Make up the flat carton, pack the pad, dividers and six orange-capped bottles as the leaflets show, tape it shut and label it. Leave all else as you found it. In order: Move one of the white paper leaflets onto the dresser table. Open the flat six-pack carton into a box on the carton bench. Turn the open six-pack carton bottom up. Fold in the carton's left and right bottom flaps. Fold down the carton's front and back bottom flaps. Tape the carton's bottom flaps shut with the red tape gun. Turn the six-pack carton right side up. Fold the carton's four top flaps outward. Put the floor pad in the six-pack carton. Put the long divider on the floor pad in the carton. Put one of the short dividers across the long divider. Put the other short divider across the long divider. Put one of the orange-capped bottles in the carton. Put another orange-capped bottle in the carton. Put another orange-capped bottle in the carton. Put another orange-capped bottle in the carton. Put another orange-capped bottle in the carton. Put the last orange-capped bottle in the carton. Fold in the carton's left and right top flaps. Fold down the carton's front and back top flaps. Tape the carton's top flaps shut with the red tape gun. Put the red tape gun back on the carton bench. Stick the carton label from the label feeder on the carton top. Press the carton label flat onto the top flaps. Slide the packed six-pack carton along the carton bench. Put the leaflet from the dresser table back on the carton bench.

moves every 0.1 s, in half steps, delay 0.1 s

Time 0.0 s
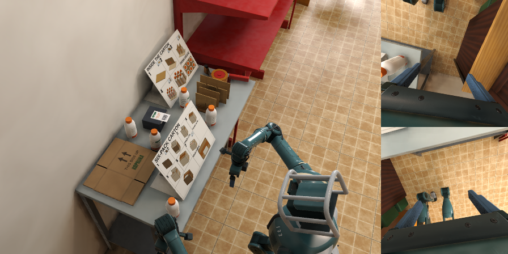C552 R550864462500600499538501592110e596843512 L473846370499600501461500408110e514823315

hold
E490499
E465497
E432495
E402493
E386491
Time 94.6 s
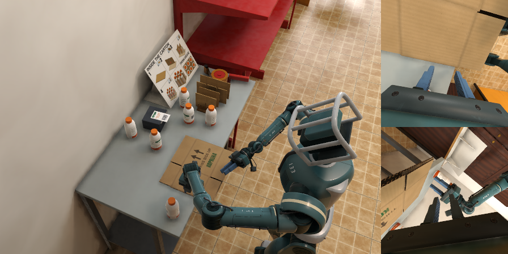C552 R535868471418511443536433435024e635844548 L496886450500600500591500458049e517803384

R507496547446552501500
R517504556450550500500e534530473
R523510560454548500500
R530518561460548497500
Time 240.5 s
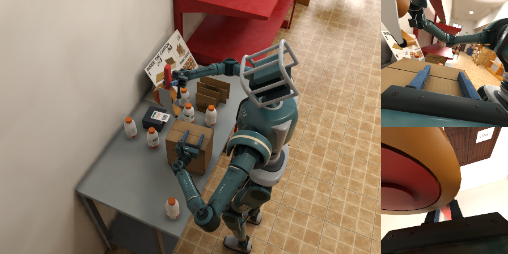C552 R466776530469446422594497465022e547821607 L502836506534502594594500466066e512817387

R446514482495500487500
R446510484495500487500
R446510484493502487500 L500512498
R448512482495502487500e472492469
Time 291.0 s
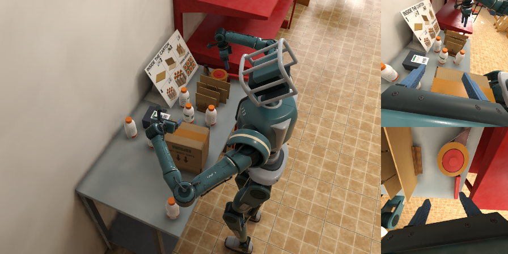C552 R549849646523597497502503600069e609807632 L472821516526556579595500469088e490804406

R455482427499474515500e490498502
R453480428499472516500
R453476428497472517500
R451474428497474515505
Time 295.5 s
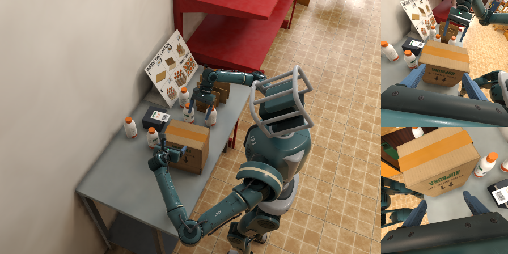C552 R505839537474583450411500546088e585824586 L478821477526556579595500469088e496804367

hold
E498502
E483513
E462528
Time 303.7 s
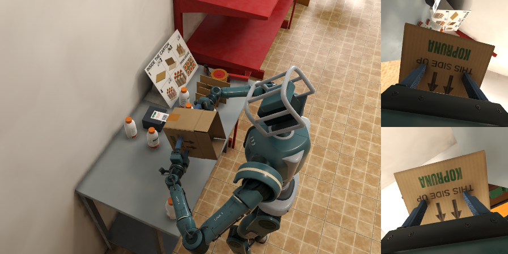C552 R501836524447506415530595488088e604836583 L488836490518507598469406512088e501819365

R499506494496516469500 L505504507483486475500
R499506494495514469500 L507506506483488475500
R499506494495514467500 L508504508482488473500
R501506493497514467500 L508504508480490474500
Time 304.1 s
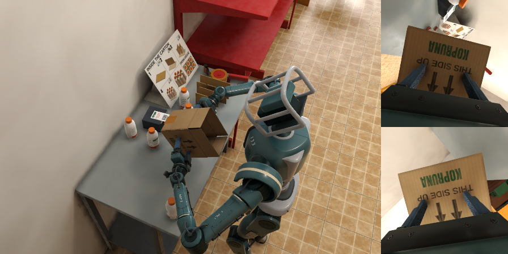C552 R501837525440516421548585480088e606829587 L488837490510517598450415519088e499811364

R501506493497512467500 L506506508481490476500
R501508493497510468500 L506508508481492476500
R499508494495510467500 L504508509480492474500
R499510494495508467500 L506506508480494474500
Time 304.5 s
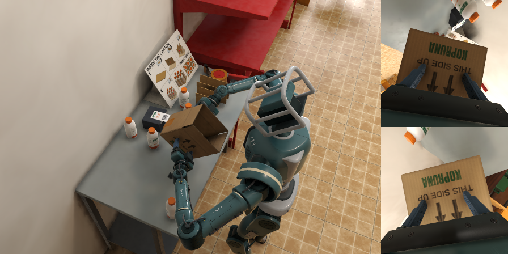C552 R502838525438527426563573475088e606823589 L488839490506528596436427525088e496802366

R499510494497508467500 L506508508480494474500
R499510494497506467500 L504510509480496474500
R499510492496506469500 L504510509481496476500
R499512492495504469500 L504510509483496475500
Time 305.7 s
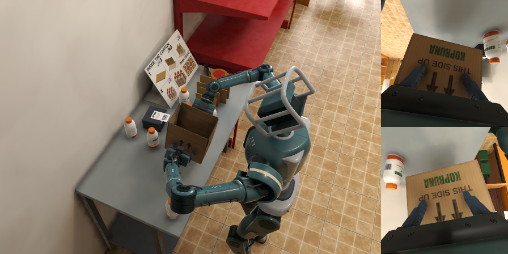C552 R501846527462557427592512462088e592816591 L487846491526556578408489538088e489774388

R499532492492500482500 L504530509495500483500e486528517
R501550491 L505548507499500492500e483550505
R500560489 L505558507
R501560491 L507558506
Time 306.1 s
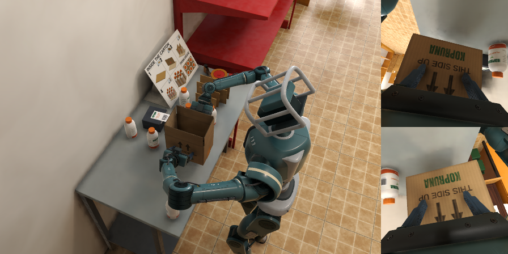C552 R501854527468557425592501461088e590819589 L487854491532557576408500539088e486781391

R501558491 L508556508
R499552492 L507552506
R499546492 L505546507
R499540492 L503538507
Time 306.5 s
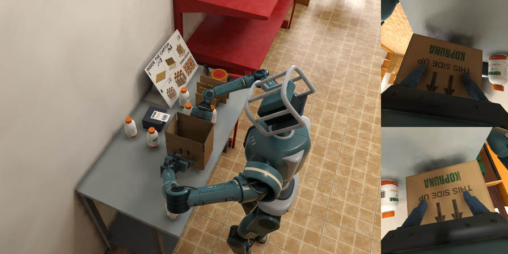C552 R501865527468557425592501461088e590824587 L487866491532557576408500538088e485790392

R497530493 L502528506
R496522491 L502518506
R499512492 L502508506
L505502507
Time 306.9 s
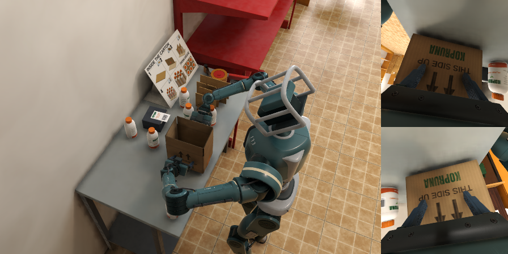C552 R501871527468557425592501461088e590826586 L487872491532557576408500538088e484793393

hold
hold
R497504493 L503502507
R497508493 L503506507
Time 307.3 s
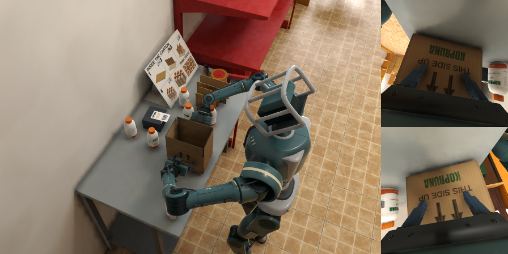C552 R501872527468557425592501461088e590826586 L487872491532557576408500538088e484794393

R499510492 L505506507
R498508490 L506506508
R498506490 L506504508
R498506490 L505506507
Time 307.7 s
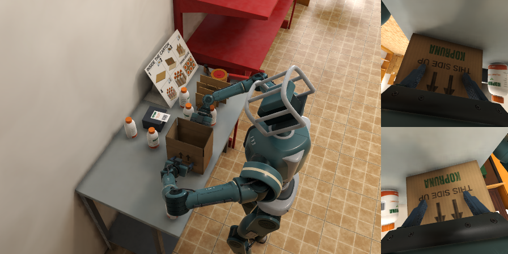C552 R501874527468558425592501461088e589827586 L487873492532557576408500538088e484795393

hold
hold
hold
R502504499 L500504496
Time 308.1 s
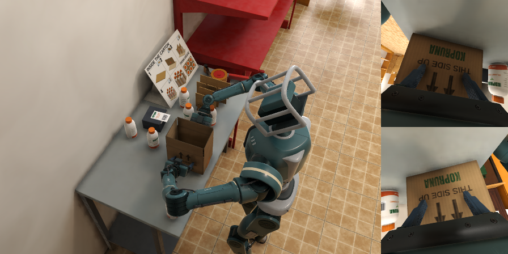C552 R501874527467557425592501461088e590827586 L487874492532556576408500538088e484795393

R506498508500500500503 L496498486498500501503
R506472513506500498500 L494474485494500502503
R507444512513500494496 L496446491489500505493
R506434508515500494500 L497434493485500506500e510422502
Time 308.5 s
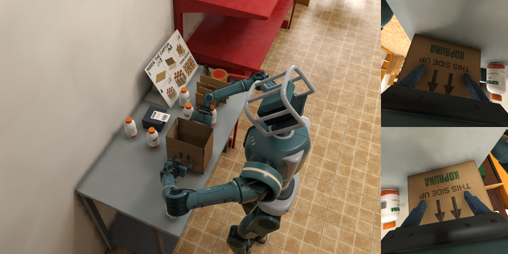C552 R502868529469561427592501461086e591824588 L486869489531560574408500538090e485788392

R505436507515500494497e496456515 L497434493485500506493e514428498
R503434507515500494500 L496434491485500506500e517434495
R504434509515500494500 L496434491485500506500e519436498
R502434506517500493500 L500434496483500505500e521436504
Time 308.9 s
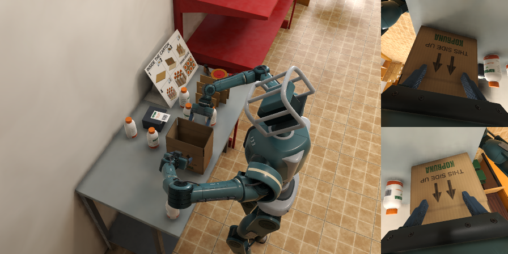C552 R503854530471570434592501461083e589815590 L485855487527569567408500538083e488774391

R499436498518500492496 L503434501481502506496e522438510
R497434493518500492500 L504434505480502509500e521442513
R498436494518500492500 L502436504482500508500e520450511
R498438496518500492500 L501438506482500508500e520458511
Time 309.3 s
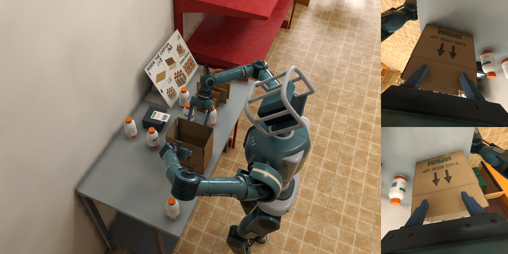C552 R503840530475579444592501461079e584807590 L486841488524579557408500539079e493761393

R498442494518500492500 L501440508482500508500e517466514
R489460481515500494500 L508460523483500507500e507478527
R482478464513500494503 L516482537487500506503e498488542
R479490457511500495500 L521496543488500503500
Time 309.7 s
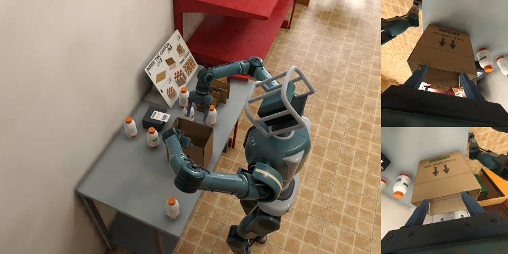C552 R501831525479586454592501461081e575801588 L488832492519586547408500538082e495756399

R483492460509500496496 L517494540490500502495e502488549
R489494474506500498500 L513496525494500502500
R496498491 L504498509
hold
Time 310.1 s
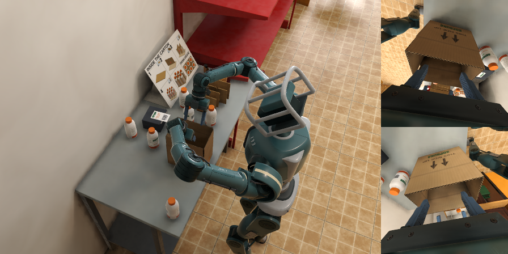C552 R498830520481589458592501461077e568799585 L490832498518589542408500538077e495755406

hold
hold
hold
R501516497504500498500 L503516501496500502500
R502532495507500497500 L503530501493502503500
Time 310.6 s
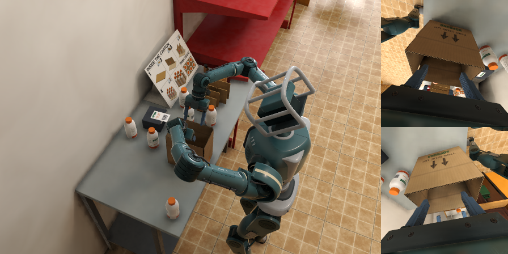C552 R498831520482589459592501461077e568799585 L490832498517589542408500538077e495754407

R504538498 L500536500
R504532505 L496532495
R506520513 L494520487
R507508517 L495506483
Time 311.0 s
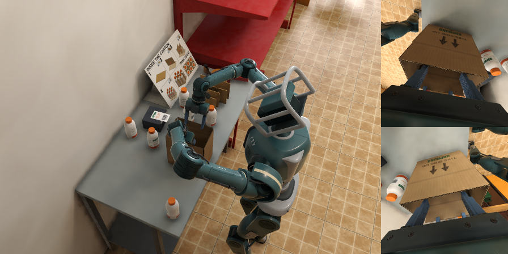C552 R499838521482590461592501461077e569802585 L490839497517590540408500539077e494756409

R507502517 L494500481
R507502517 L494502481
R508502518 L492504482
R508504518 L492504482
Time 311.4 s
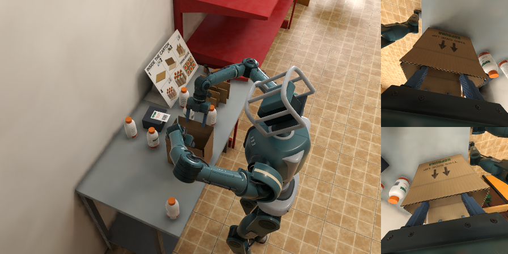C552 R501838524482590461592501461077e572802587 L488839493517590540408500539077e494756405

R508506518 L492508482
R508508518 L492510482e494514481
R507510517 L492512482
R507514517 L493514483e492518482
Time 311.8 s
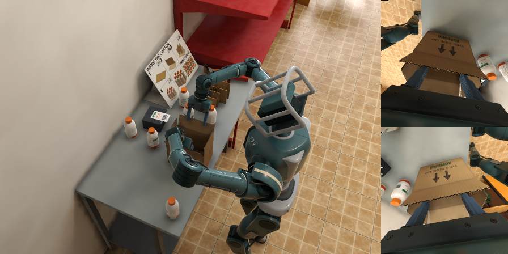C552 R502839527482590460592501461077e574803588 L487840490517590540408500539077e493758402

R507516517 L493516483
R504518515 L493516483
R505516517 L491516484
R505516517 L492516486e493516488
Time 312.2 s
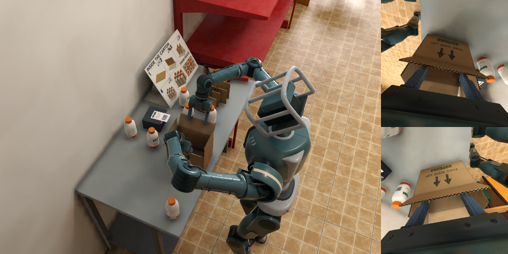C552 R503842529482590460592501461077e577804589 L486842488517590541408500539077e492761399

R504518515 L494518487
R504518514 L494520487e493520488
R504520514 L495520489
R504520514 L495518489
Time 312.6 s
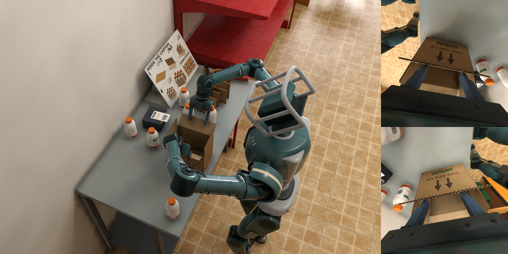C552 R504844532482590460592501461077e579805589 L485845486517590541408500539077e491765396

R503520512 L496518491
R502522510 L496520491
R501522508 L497522493
R501520506 L498520494e493518494
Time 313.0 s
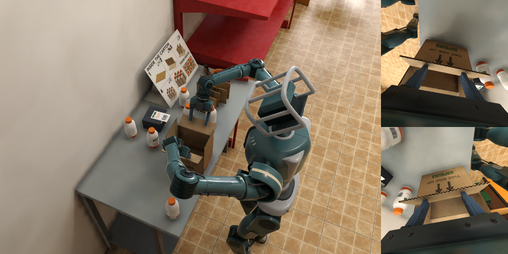C552 R504847533482590460592501461077e580806590 L484848484517590540408500539077e490766396

R501502502 L499502498
R497484497 L500484504e499504494
R495472493502500499500 L504472509
R493468490 L506468513
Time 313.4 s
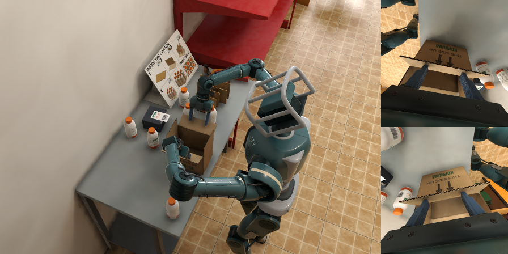C552 R504845533482590461592501461077e579805589 L485845485517590540408500539077e490767395

R492468486 L507470517
R491468480500500500489 L507470521500500500489
R489464474e475478491 L508466525
R489462474 L508462525
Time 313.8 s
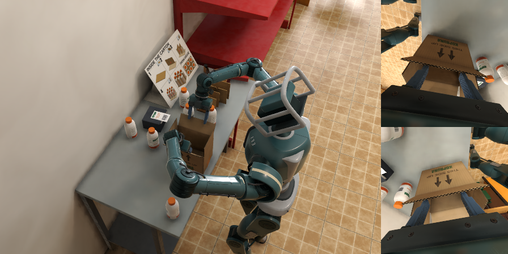C552 R502838529482590461592501461067e575802588 L486839489517590540408500539066e491764397

R493474483 L507474517
R497490493
L501500502
hold
